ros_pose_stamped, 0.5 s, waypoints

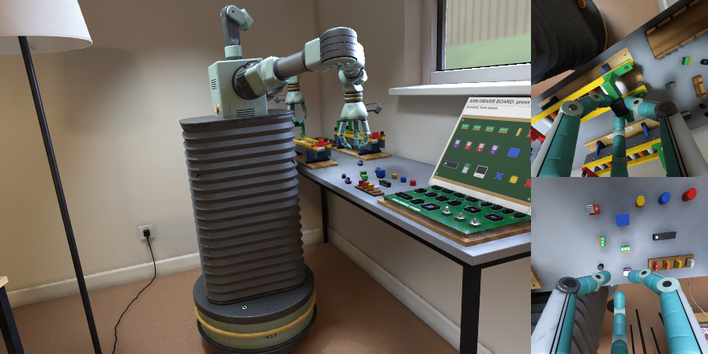R 361 -319 860, 0 0 -100, -59 -81 0, 30, tips 0 -23 147, 20 11 147, -20 12 146. L 346 246 902, 0 -2 -100, 0 100 -2, 21, tips 0 16 146, 18 -10 146, -17 -10 146. Base. Camera -253 -1479 1093, 23 94 -24, 96 -26 -10
right_pose: {position: {x: 0.3610, y: -0.3185, z: 0.8598}, orientation: {x: -0.951, y: 0.308, z: 0.000, w: 0.001}}
right_gripper: {position: 0.0297}
right_thumb: {thumb_x: 0.0000, thumb_y: -0.0230, thumb_z: 0.1469}
right_index: {index_x: 0.0198, index_y: 0.0112, index_z: 0.1467}
right_middle: {middle_x: -0.0197, middle_y: 0.0115, middle_z: 0.1463}
left_pose: {position: {x: 0.3461, y: 0.2464, z: 0.9022}, orientation: {x: 0.000, y: -1.000, z: 0.008, w: 0.001}}
left_gripper: {position: 0.0214}
left_thumb: {thumb_x: 0.0000, thumb_y: 0.0162, thumb_z: 0.1457}
left_index: {index_x: 0.0177, index_y: -0.0101, index_z: 0.1457}
left_middle: {middle_x: -0.0168, middle_y: -0.0102, middle_z: 0.1458}
base: {forward: 0.0000, left: 0.0000, turn_left: 0.000}

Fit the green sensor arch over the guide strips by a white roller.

right_gripper: {position: 0.0295}
right_index: {index_x: 0.0197, index_y: 0.0111, index_z: 0.1462}
right_middle: {middle_x: -0.0197, middle_y: 0.0114, middle_z: 0.1463}
left_pose: {position: {x: 0.3458, y: 0.2465, z: 0.8943}, orientation: {x: 0.000, y: -1.000, z: 0.008, w: 0.001}}
left_gripper: {position: 0.0148}
left_thumb: {thumb_x: 0.0000, thumb_y: 0.0153, thumb_z: 0.1452}
left_index: {index_x: 0.0161, index_y: -0.0091, index_z: 0.1447}
left_middle: {middle_x: -0.0153, middle_y: -0.0091, middle_z: 0.1448}
base: {forward: -0.0001, left: -0.0001, turn_left: 0.000}
